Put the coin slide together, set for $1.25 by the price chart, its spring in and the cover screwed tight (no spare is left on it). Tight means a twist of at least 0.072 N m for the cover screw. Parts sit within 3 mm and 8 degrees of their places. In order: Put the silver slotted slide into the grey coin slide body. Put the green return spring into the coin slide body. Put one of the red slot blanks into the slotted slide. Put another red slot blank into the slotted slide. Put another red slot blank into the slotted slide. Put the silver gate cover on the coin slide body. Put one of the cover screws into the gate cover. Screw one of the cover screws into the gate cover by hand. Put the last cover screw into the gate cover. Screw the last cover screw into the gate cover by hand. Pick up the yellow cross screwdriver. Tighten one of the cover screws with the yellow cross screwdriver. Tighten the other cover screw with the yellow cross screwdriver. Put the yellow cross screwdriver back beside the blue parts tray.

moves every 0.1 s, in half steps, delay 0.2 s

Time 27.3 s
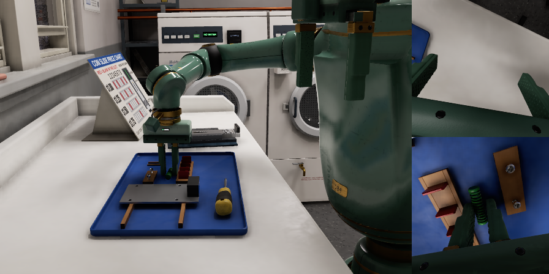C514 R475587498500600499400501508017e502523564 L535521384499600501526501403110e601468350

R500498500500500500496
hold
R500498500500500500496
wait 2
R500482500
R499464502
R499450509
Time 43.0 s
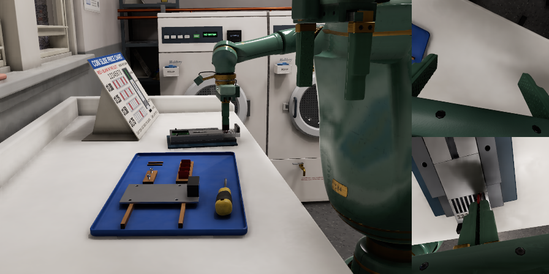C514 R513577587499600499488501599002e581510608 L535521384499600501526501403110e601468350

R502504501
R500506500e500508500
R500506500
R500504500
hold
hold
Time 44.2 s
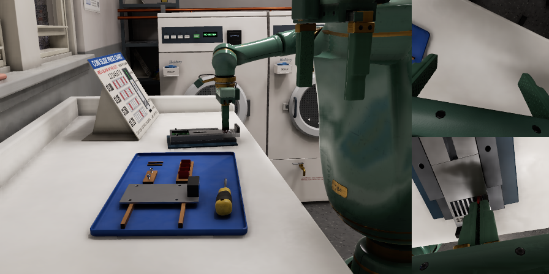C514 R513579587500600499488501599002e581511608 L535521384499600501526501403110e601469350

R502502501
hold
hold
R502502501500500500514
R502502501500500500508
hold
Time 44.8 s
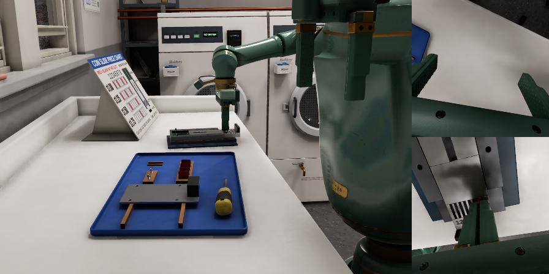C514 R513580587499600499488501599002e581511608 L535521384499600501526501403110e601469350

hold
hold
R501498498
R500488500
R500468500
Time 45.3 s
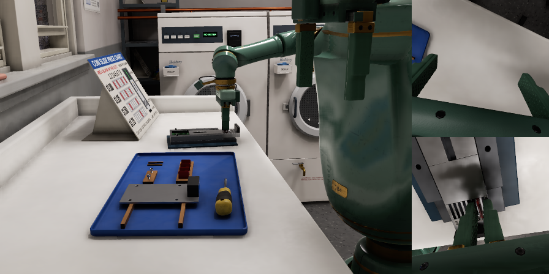C514 R513580587499600499488501599010e581511608 L535521384499600501526501403110e601469350

R500464500
R501480498
hold
hold
hold
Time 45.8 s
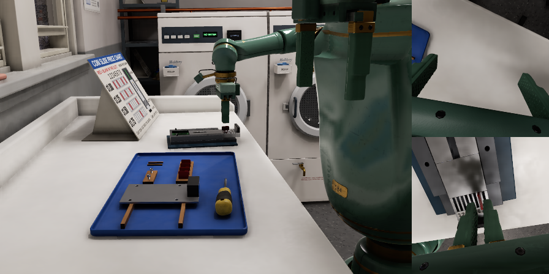C514 R513575587499600499488501599010e582510608 L535521384499600501526501403110e601469350

hold
R488500464500502500500
R473500428500504500500
R466500409500504500500
R466500409500504500500
R468502410500504500500
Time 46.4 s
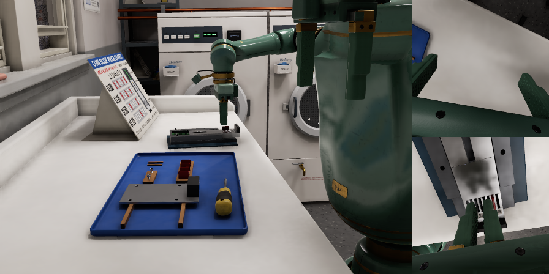C514 R511575580499600499490501599010e576511608 L535521384499600500526501403110e601469350

R468502410500504500500
R465502411499504502500
R465502411499504502500
R466500412499504502500
R468498413498504499500e410510463
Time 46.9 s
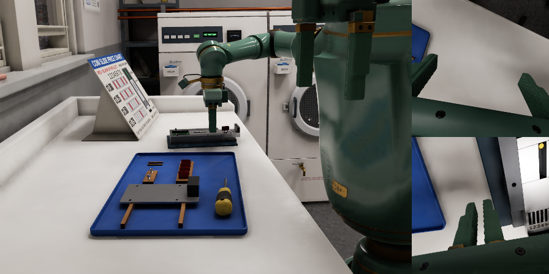C514 R502576556499600500493500600010e553514606 L535521384499600500526501403110e601469350

R468500413498504499500e409506453
R468502413499504502500
R469504411499504502500
R468502410499504502500
R466502412499504502500
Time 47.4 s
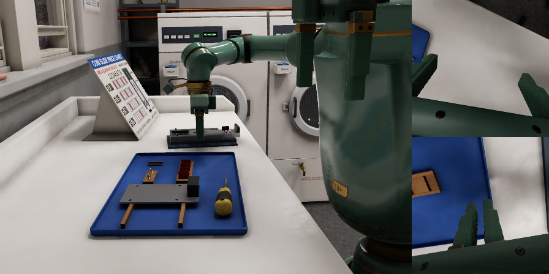C514 R493576533499600500497500600010e529517595 L535522384499600500526501403110e601468350

R468502417499504502500
R479508441
R493516467
R501520484
R501518487
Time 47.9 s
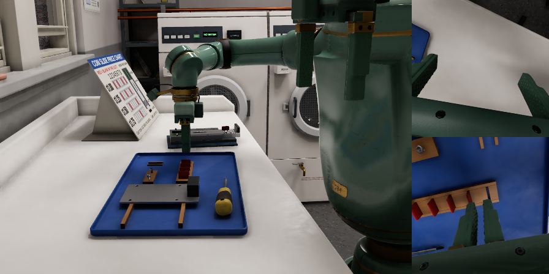C514 R485577512499600500501500600010e511520579 L535522384499600500526501403110e601468350

R499510490
R500504496
hold
hold
hold
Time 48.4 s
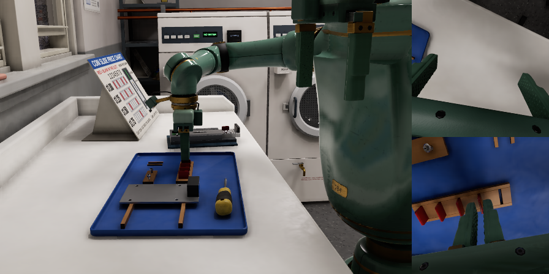C514 R485581509499600499501501600010e510522577 L535521384499600501526501403110e601468350

hold
R502502501500502500500
R502508501
R502512501
R503510499501500498500
R503506499
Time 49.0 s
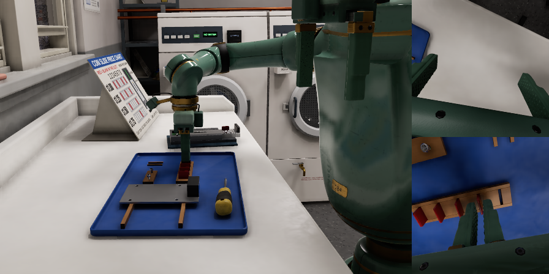C514 R485582509498600499502501600010e510523577 L535521384499600501526501403110e601468350

hold
hold
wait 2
R500498500500500500497
hold
R500500500500500500497
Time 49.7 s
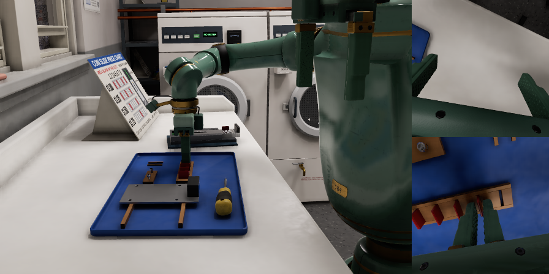C514 R485584509499600500502500600010e509524576 L535521384499600501526501403110e601468350

hold
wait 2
R500494500
R500490500500500500504
R500488500
R502484501
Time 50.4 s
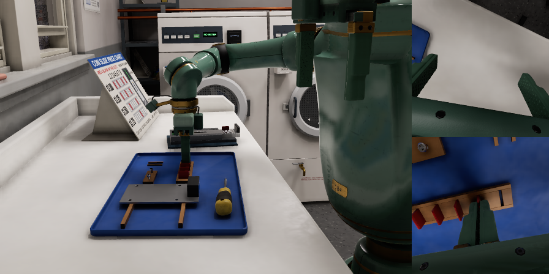C514 R485583509499600500502500600002e509523576 L535521384499600501526501403110e601468350

R503464507
R503448518
R516460549500498500500
R531484577500496500500
R540498593500494500500
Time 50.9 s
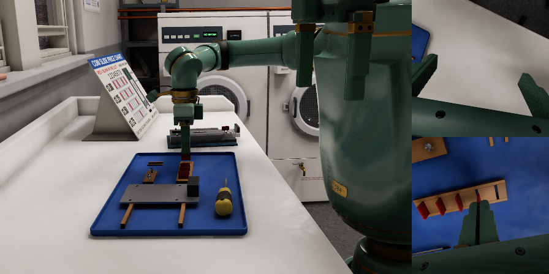C514 R485576511499600500502500600002e510520578 L535521384499600501526501403110e601468350

R542498594
R542498594501494498500
R540498593501494498500
R542498594501494498500
R542498594
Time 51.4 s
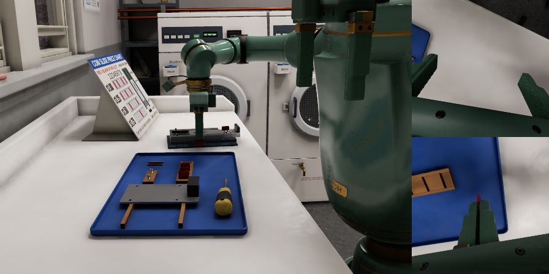C514 R494574533499600499497501600002e529517596 L535521384499600501526501403110e601468350

R542498594500496500500
R541498595500494500500
R540498593503494499500e603494521
R539498591503496499500e599494512
R539498591500496500500e593490503
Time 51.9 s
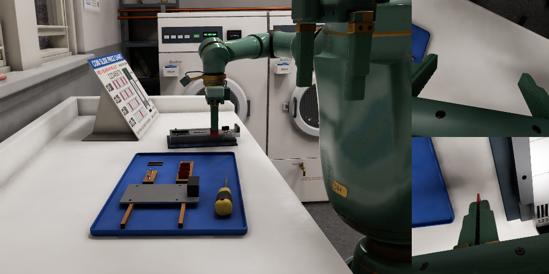C514 R505573557499600499492501600002e557514607 L535521384499600501526501403110e601468350

R538498589501496498500e588488500
R524502563
R509510534
R498514518
R499512513
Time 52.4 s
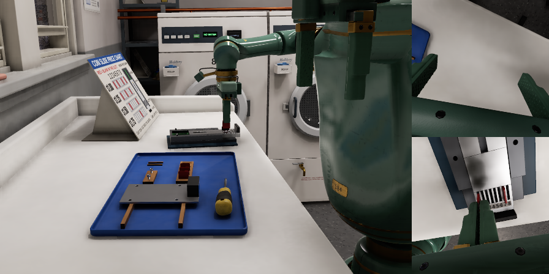C514 R514573579499600499489501599002e580512608 L535521384499600501526501403110e601468350

R501506510
hold
R500500500
hold
hold
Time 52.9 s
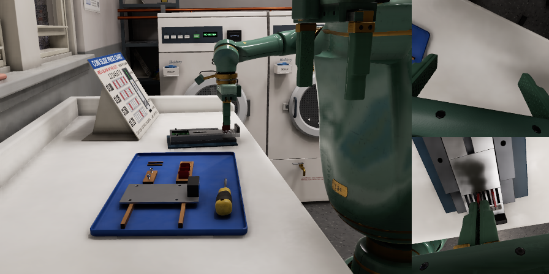C514 R514576582499600500489500599002e580511608 L535521384499600501526501403110e601468350

R500502500499498502500
R500504500
R500504500
R500506500
R500506500
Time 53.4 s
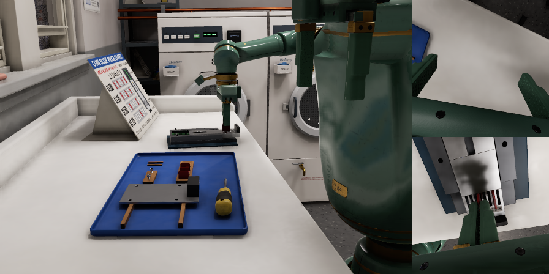C514 R514576582499600499488501599002e581512608 L535521384499600501526501403110e601468350

R500508500
hold
hold
hold
hold
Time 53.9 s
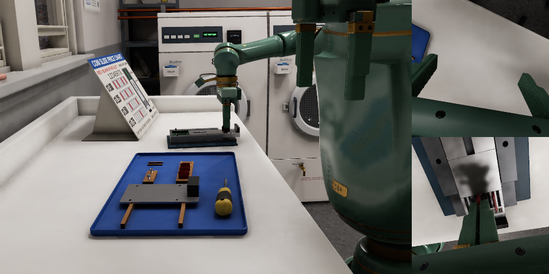C514 R514578582499600499488500599002e580512608 L535521384499600501526501403110e601468350

R500504500
R500508500
R500512500
R500510500
R500506500
hold
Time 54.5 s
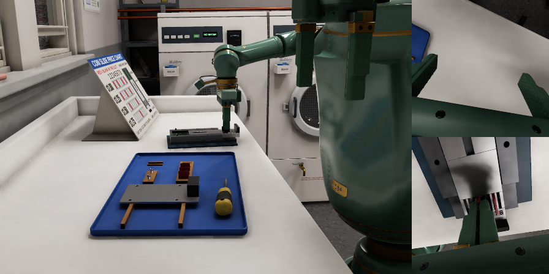C514 R514580582499600499488501599002e580512608 L535521384499600501526501403110e601468350

hold
R502502501500500500514
R502502501500500500508
hold
hold
hold
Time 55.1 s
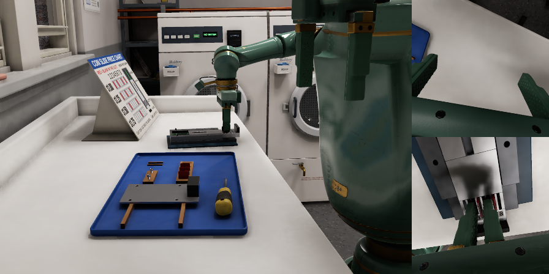C514 R514580582499600499488500599010e580512608 L535521384499600501526501403110e601468350

R500498500
R500486500
R501468498
R503464499
R503480499
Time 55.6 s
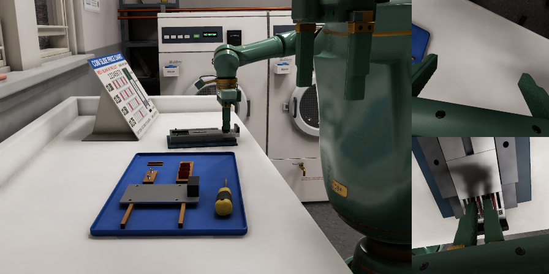C514 R514579582499600499488500599010e580512608 L535521384499600501526501403110e601468350

hold
hold
hold
R500498500
R491498480
R478500445500502500500e450514504
